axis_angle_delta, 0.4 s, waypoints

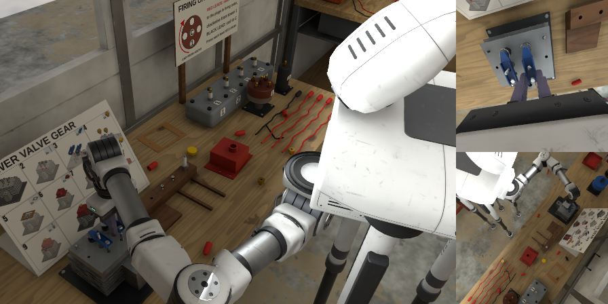R 667 110 162, 0 0 -100, -28 -96 0, 19. Base. Camera 256 667 957, 20 -74 -64, -95 -30 5

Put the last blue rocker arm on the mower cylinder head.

position: 0.0 0.0 -1.1; rotation: -0.04 -0.20 0.98 0.1; gripper: 0.0
base: 0.0 0.0 0.0
